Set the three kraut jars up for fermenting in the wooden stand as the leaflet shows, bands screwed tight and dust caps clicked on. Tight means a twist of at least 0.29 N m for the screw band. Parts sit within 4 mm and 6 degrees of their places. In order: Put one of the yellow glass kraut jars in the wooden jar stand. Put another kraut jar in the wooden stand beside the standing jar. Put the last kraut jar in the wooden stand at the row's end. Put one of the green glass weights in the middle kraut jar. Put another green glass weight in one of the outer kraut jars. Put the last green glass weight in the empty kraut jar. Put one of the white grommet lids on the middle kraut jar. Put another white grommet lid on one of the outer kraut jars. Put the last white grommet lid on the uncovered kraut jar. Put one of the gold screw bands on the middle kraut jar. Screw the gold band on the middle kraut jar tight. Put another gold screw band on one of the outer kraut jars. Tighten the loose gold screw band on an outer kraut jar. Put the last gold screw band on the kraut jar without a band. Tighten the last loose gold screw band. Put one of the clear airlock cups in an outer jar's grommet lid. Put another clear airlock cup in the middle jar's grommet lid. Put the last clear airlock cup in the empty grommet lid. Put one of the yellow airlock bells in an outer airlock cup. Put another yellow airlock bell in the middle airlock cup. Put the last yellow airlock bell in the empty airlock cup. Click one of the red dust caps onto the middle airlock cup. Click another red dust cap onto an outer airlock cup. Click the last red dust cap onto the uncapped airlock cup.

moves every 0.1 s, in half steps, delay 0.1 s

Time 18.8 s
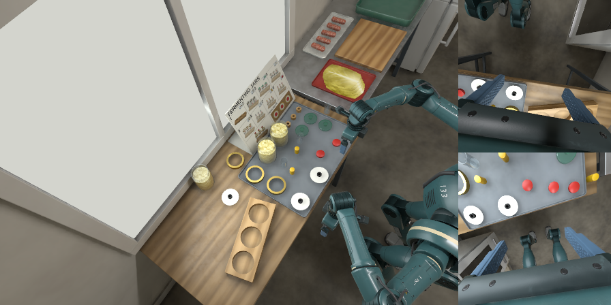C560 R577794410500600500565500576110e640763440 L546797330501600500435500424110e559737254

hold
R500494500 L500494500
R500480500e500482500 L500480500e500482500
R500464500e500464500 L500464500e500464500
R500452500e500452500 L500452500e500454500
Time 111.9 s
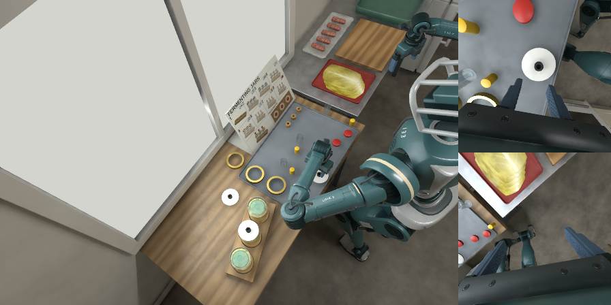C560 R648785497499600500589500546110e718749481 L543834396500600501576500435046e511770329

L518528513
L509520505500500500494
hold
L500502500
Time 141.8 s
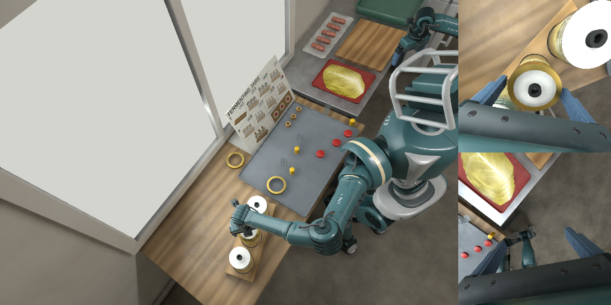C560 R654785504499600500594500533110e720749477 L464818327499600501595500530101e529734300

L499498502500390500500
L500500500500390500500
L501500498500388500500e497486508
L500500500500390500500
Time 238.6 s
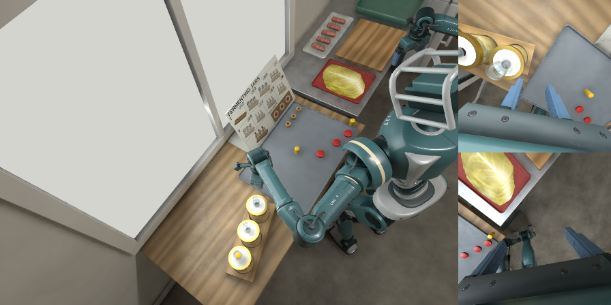C560 R654785504500600500594500533110e721749477 L486796374499600499532501595043e518743307

L561522593503508499500
L564522591502508501500
L567522590500506500500
L571522588501506498500
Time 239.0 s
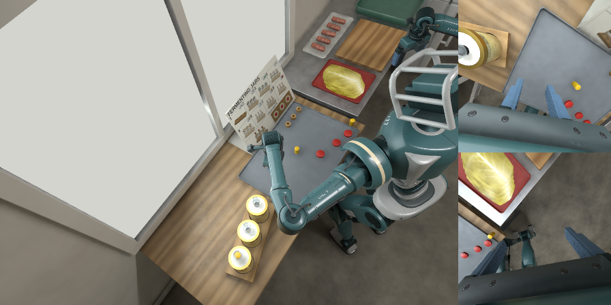C560 R654785503500600500594500533110e720749477 L499800393498600500537501593043e507748318

L572522586501506498500
L576522584500506500500
L580522582500506500500e466548609
L582524579500508500500e475540613
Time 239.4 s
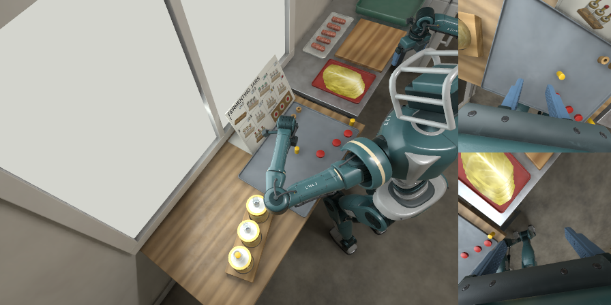C560 R654785503500600500594500533110e720749477 L515805411499600500541501591043e496758338

L582522579502508501500e484538614
L584522575501506498500e496544618
L587522572501506498500e508542618
L589522569500506500500e516536616
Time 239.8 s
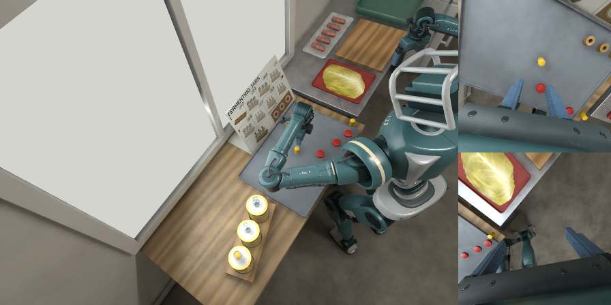C560 R654785504500600500594500533110e720749477 L532810427499600500546501589043e493767363

L588520566500506500500
L590520563501506498500
L592524561501506498500e536508601
L593526559502508501500e543500601
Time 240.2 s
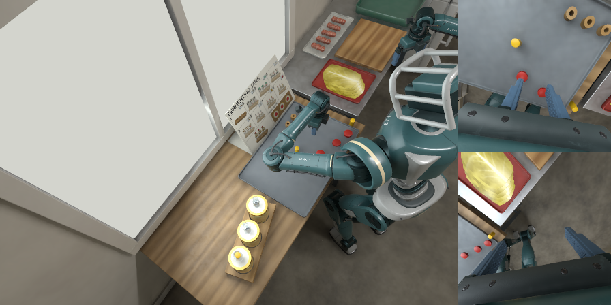C560 R654785504500600500594500533110e720749477 L551815441499600500550501587043e498774387

L594526558502508501500e554508596
L597528553501506498500e564520588
L600530552501506498500
L599534549501506498500
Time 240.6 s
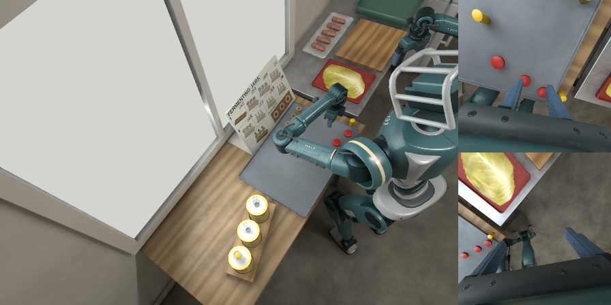C560 R654785504500600500594500533110e720749477 L571821452499600500554501584043e510776408

L599536547500506500500
L594540543500504500500
L587542539503504499500
L565540529503504499500
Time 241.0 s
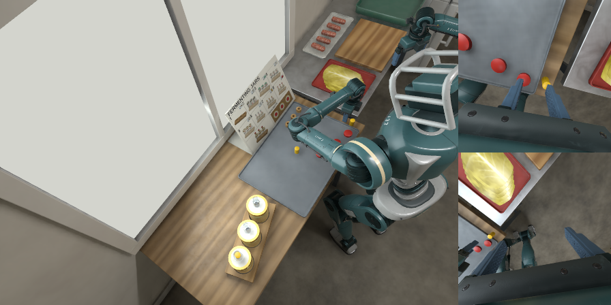C560 R654785504500600500594500533110e720749477 L592828462499600499557501582043e527780423

L541536518
L521528509
L508520503
L502510501
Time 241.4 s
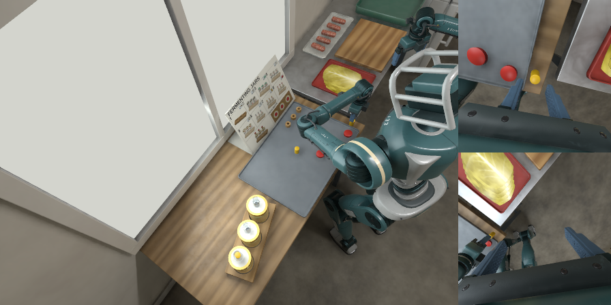C560 R654785504499600500594500533110e720749477 L600835465499600500558501581043e536784427

hold
hold
L500510500
L500520500
L500526500
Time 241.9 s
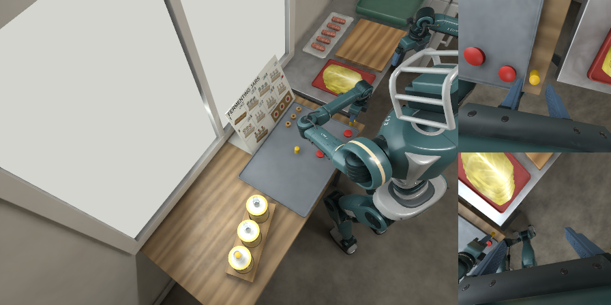C560 R654785504499600500594500533110e720749477 L600837465499600501558500581043e536784427

L500526500
L500522500
L499516502500500500474
L500510500
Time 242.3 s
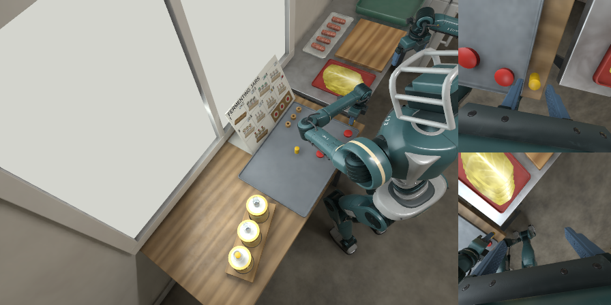C560 R654785504499600500594500533110e721749477 L600842465499600501558500581043e537787426

L500506500
L500504500
hold
hold
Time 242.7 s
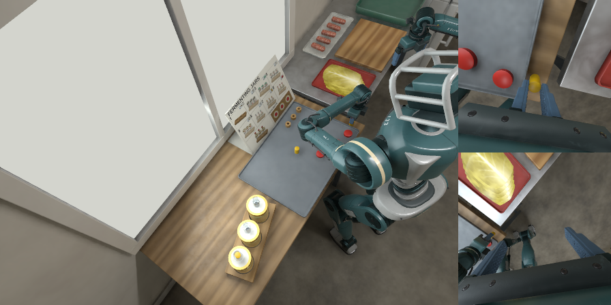C560 R654785503499600500594500533110e721749477 L600843466499600501558500581022e537787426

hold
L500502500500500500494
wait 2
L497484498
L492464494
L469444482
L442436468
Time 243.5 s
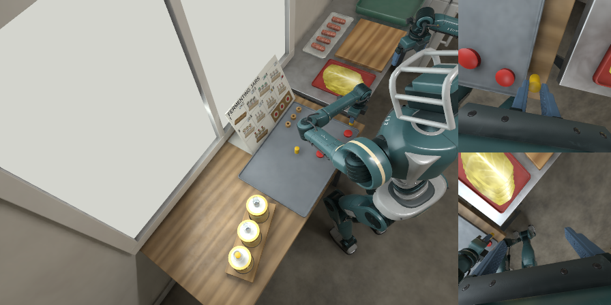C560 R654785504499600500594500533110e721749477 L599840465499600501558500581022e536786426

L423438456
L416446449
L412454444
L411458443
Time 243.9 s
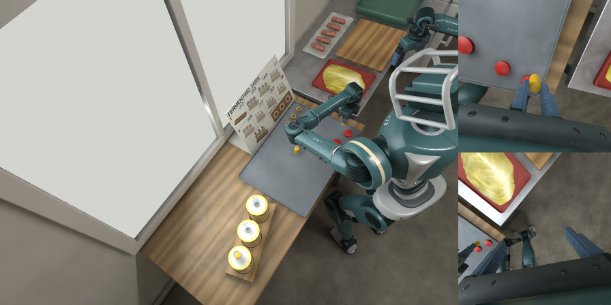C560 R654785504499600500594500533110e721749477 L585827457499600501558500581022e521780418

L411462438
L411464436
L412464434
L413466432
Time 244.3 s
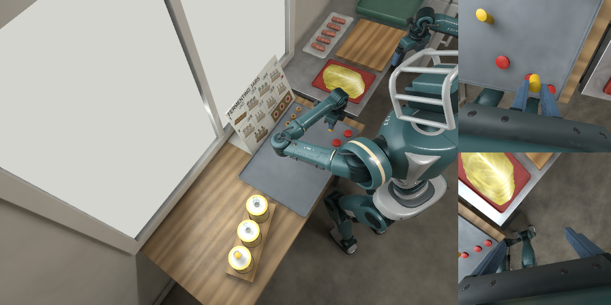C560 R654785504499600500594500533110e721749477 L566819444499600501558500581022e506776402

L416466432
L416466432
L417468430
L419468427
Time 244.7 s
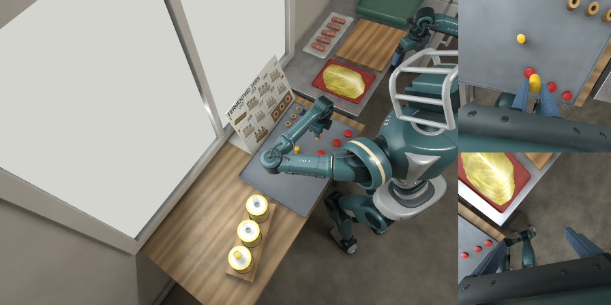C560 R654785504499600500594500533110e721749477 L548812430499600501558500581022e495769380

L422468426
L420468425
L421468424
L422468422
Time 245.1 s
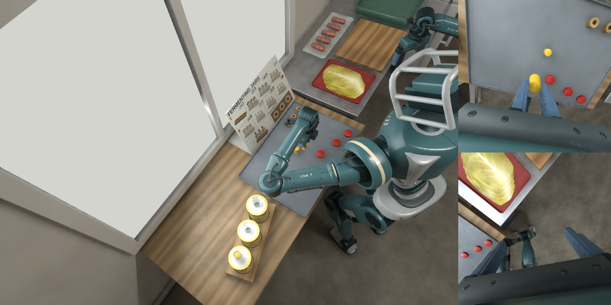C560 R654785504499600500594500533110e721749477 L531805415499600501558500581022e493762353

L425468421
L428470421
L428470421
L429468419e558478413
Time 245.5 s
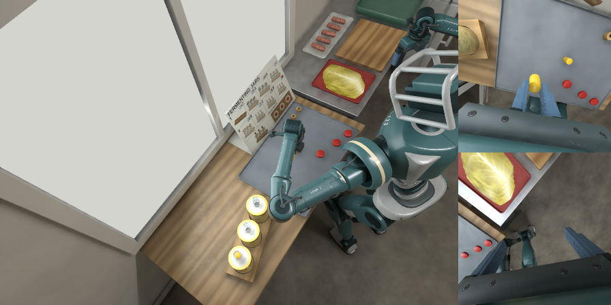C560 R654785504499600500594500533110e721749477 L515798398499600501558500581022e501753327

L432468419e559482426
L432470414e559486436
L434470411
L434468411
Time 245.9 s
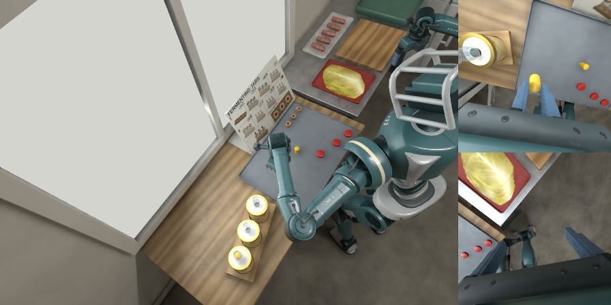C560 R654785503499600500594500533110e721749477 L500792381499600501558500581022e514748310

L434470411
L437474407
L439476407e541478474
L439476407e535466483
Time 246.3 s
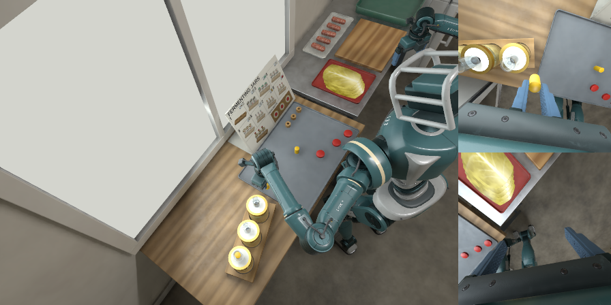C560 R654785504499600500594500533110e720750477 L487785362499600501558500581022e525745301

L441480405e532462488
L442486404
L445494406
L449504413
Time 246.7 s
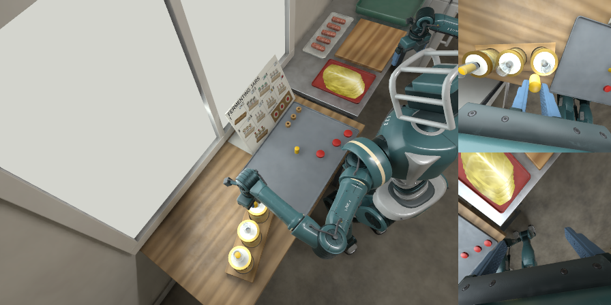C560 R654785504499600500594500533110e720749477 L474781342499600501558500581022e531739297

L462516434
L477524456
L488524478
L496518492
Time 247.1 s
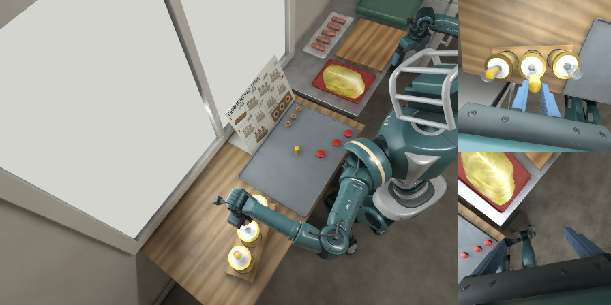C560 R654785503499600500594500533110e720749477 L466784327499600501558500581022e532739297

L498510499
hold
hold
hold
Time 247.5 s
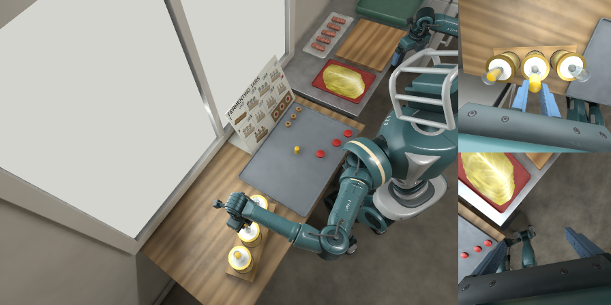C560 R654785504499600500594500533110e720749477 L465786326499600500558500581022e533740297

hold
hold
hold
L501500503
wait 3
L500508500
L503514499
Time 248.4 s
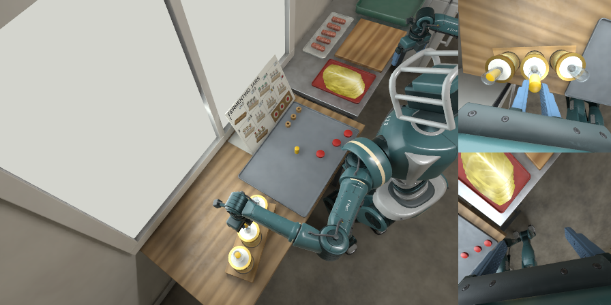C560 R654785504499600500594500533110e720749477 L465786326499600501558500581022e533740297

L503516499
L500514500
L500514500e498510499
L500516500
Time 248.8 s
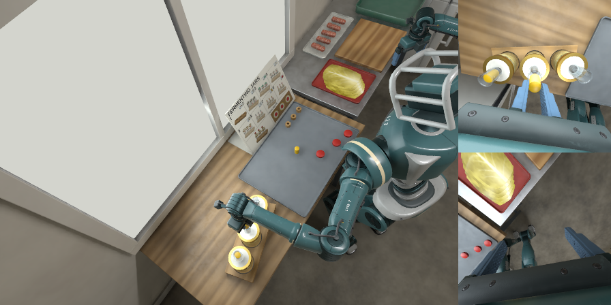C560 R654785504499600500594500533110e720749477 L466789326499600500558500581022e533740296

L500518500
L500520500
L500522500
L501520498
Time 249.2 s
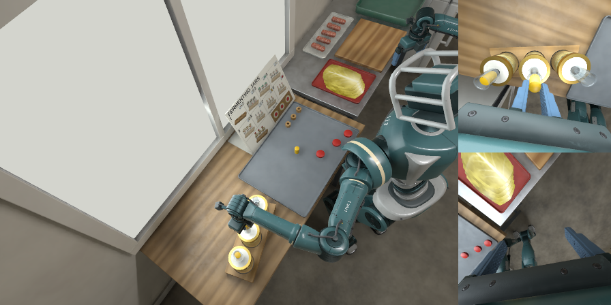C560 R654785504499600500594500533110e720749477 L466793326499600501558500581022e533742296

L500516500
L500512500
L500508500
L500506500
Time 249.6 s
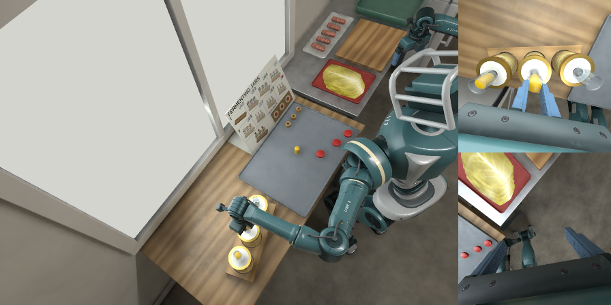C560 R654785504499600500594500533110e720749477 L466796326499600500558500581022e533742296

hold
hold
hold
L500500500500500500515
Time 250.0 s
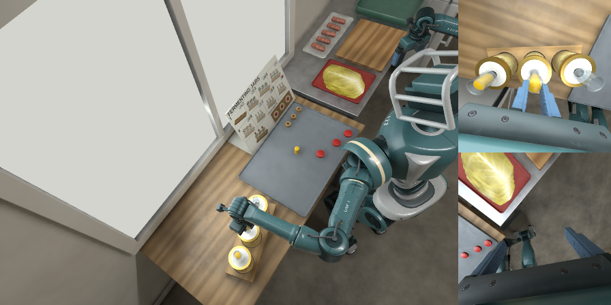C560 R654785504499600500594500533110e720749477 L466797326499600500558500581022e533742296

L500500500500500500511
hold
hold
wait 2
L502482504
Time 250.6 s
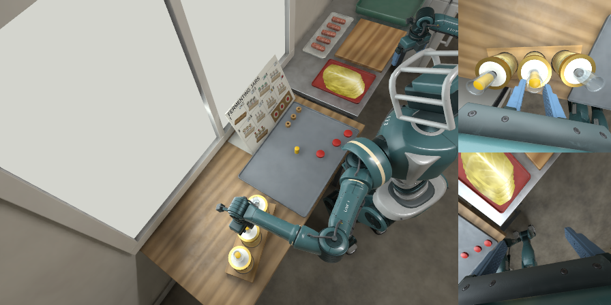C560 R654785504499600500594500533110e720749477 L466797326499600501558500581033e533742296

L508464513500500500504
L523458537
L537464563500500500503e500498500
L549480585e493502503
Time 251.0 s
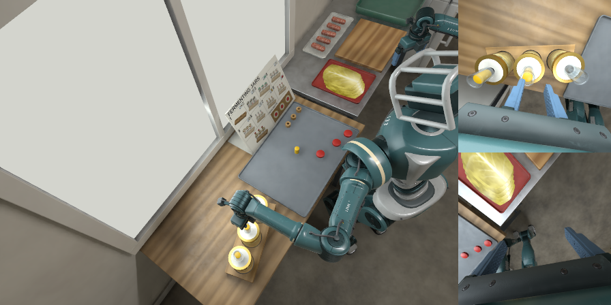C560 R654785503499600500594500533110e720749477 L469791332499600500558500581037e534740296

L554498596e486502507
L556514597e477504513
L554520596501500498503
L554526596
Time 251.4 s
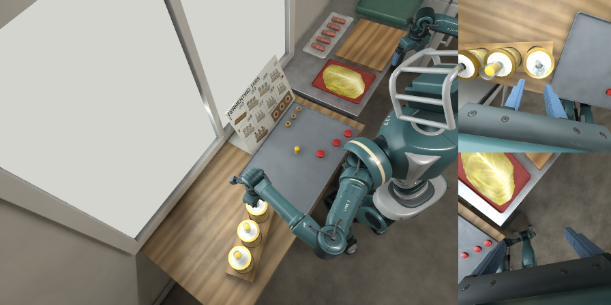C560 R654785503500600500594500533110e720749477 L480791351499600500558501581036e531741297

L553530593
L553532593
L553534593500500500504
L553536593
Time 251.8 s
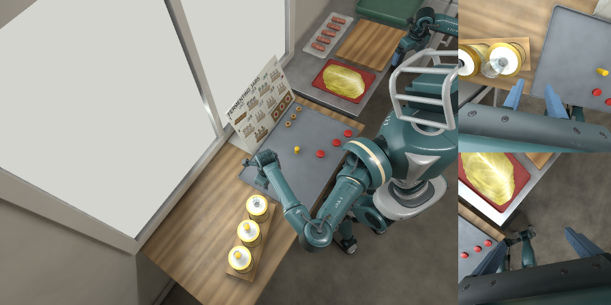C560 R654785503499600500594500533110e720749477 L492797371499600500558501581043e522742303

L553538593
L553538593
L553540593
L553540590
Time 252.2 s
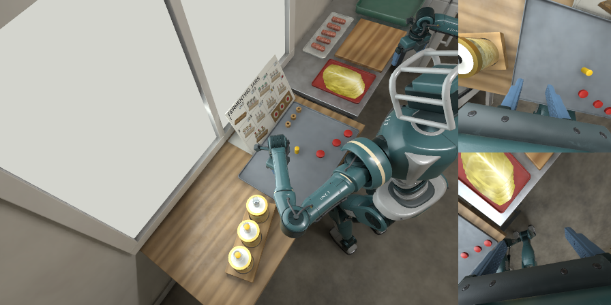C560 R654785503499600500594500533110e720749477 L503805391499600500558501581043e509747316

L551540589
L552542588
L552546588e463550605
L551550587e475552606
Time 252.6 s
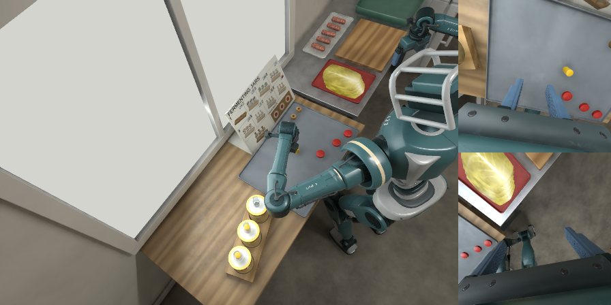C560 R654785504500600500594500533110e720749477 L514814409499600500558501581043e497758336

L546552586e485550603
L544560578
L537560568
L527554547
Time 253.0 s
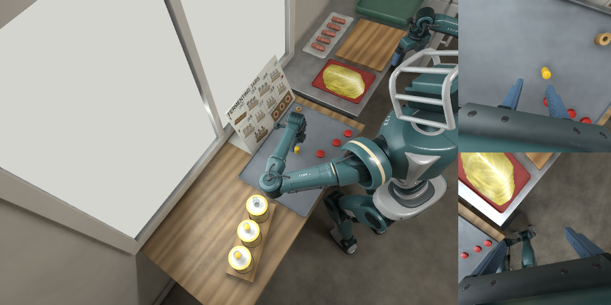C560 R654785504500600500594500533110e721749477 L524826427499600500558501581043e493769358

L516542527
L507530512
L502520504
hold
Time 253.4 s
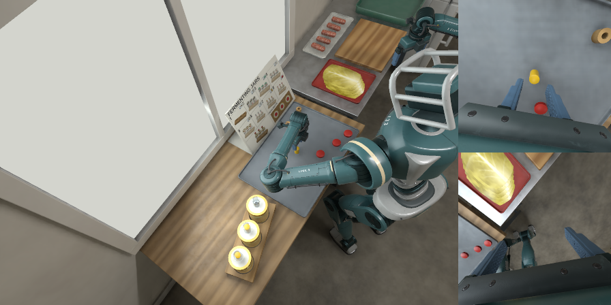C560 R654785504499600500594500533110e720749477 L527834432499600500558501581043e495775366

L500502500
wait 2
L498510499
L499520497
L499526497
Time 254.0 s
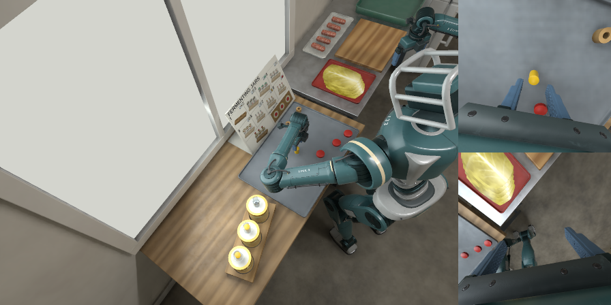C560 R654785504499600500594500533110e720749477 L527835432499600500558500581043e495776366

L500528500
L500524500
L500516500500500500474
L502510501
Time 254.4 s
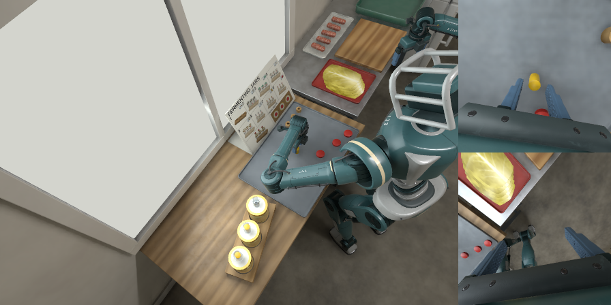C560 R654785504499600500594500533110e720749477 L527841432499600500558501581043e495778366

L502506501
hold
hold
hold
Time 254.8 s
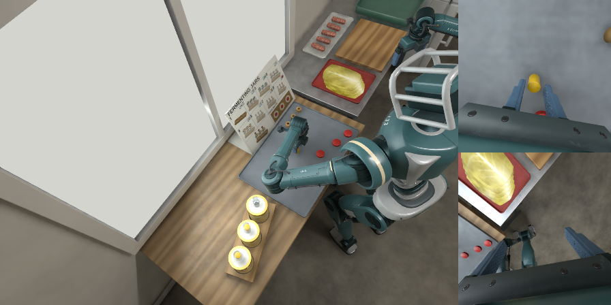C560 R654785504499600500594500533110e720749477 L527842432499600500558501581030e496778366

hold
hold
L500500500500500500493
L500500500500500500504
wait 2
L496482495
L492462487
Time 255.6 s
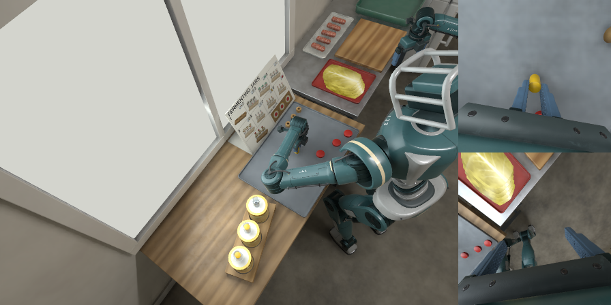C560 R654785504499600500594500533110e720749477 L527842432499600500558501581022e496778366

L479442470
L470432451
L460428437
L454430431
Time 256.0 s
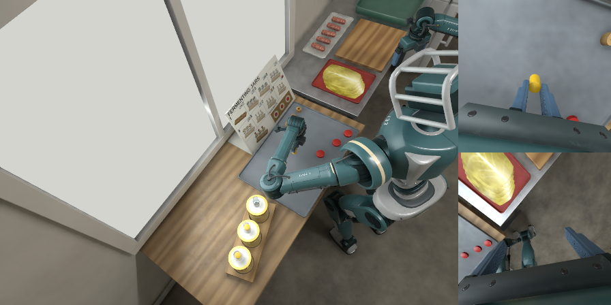C560 R654785504499600500594500533110e720749477 L522829424499600501558500581022e494772359

L452434425
L450436423
L451438422
L451442422
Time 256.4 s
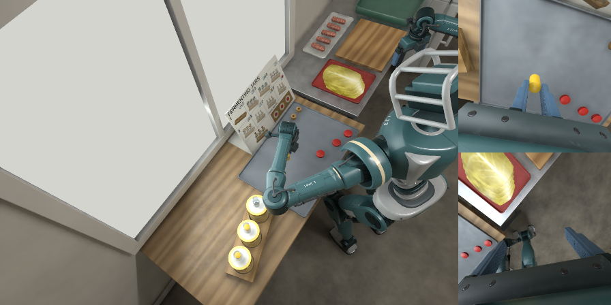C560 R654785503499600500594500533110e720749477 L512815408499600501558500581022e496760339

L448444420
L446444418
L446444418e554466423
L449448418e554476433
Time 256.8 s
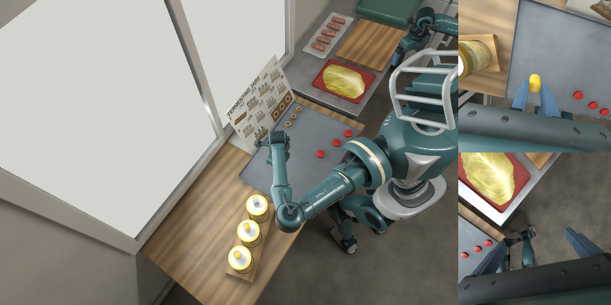C560 R654785503499600500594500533110e721749477 L501803391499600500558500581022e505749320

L449450418
L447450417
L446450416
L447452417
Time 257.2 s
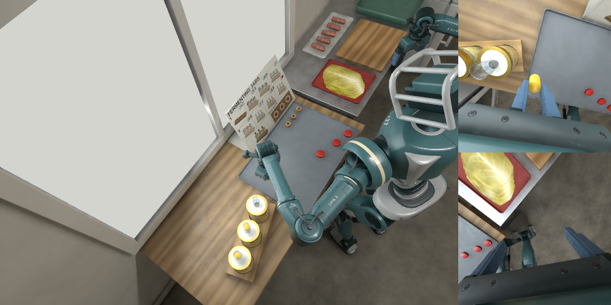C560 R654785504499600500594500533110e721749477 L490792374499600501558500581022e516744308

L448458420
L449468425e525500481
L459484439
L471500457
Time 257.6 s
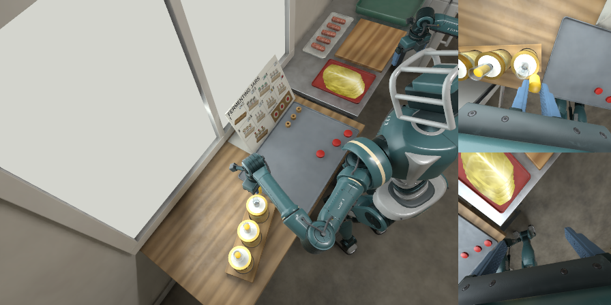C560 R654785504499600500594500533110e721749477 L479784358499600501558500581022e524742302

L484508477
L492512490
hold
L498504499
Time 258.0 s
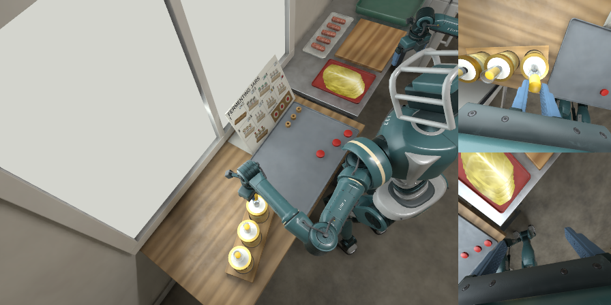C560 R654785504499600500594500533110e721749477 L476786353499600500558500581022e526742300

hold
hold
L502508501
L502514501
L500516500
